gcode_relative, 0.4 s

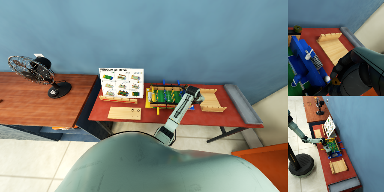R 359 -599 109, 0 0 -100, -2 -100 0, 17, tips 20 38 149, 30 73 149, 8 75 150, -13 49 73. Base. Head -23 54. Camera 98 -28 831, 55 -23 -80, -38 -92 0

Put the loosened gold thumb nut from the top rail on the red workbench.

G91 G1 X-0.4 Y-0.4 Z0.2 A-0.3 B0.0 C30.4 S1.6
M100 (ring) 0.0 1.2 -2.8
